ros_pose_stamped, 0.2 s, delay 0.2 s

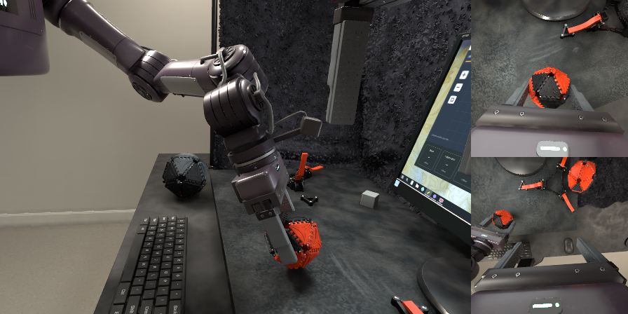R 515 -358 263, 0 0 -100, 0 -100 0, 110. L 541 -159 56, 42 -18 -89, -41 -91 0, 78. Camera 398 -507 286, 15 95 -29, 99 -15 4
right_pose: {position: {x: 0.5153, y: -0.3579, z: 0.2628}, orientation: {x: -1.000, y: 0.000, z: 0.001, w: 0.000}}
right_gripper: {position: 0.1100}
left_pose: {position: {x: 0.5409, y: -0.1588, z: 0.0558}, orientation: {x: 0.951, y: -0.204, z: 0.229, w: 0.048}}
left_gripper: {position: 0.0780}

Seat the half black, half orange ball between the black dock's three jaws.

right_pose: {position: {x: 0.5151, y: -0.3578, z: 0.2629}, orientation: {x: -1.000, y: 0.000, z: 0.001, w: 0.000}}
left_pose: {position: {x: 0.5421, y: -0.1584, z: 0.0899}, orientation: {x: 0.951, y: -0.204, z: 0.229, w: 0.048}}
left_gripper: {position: 0.0685}
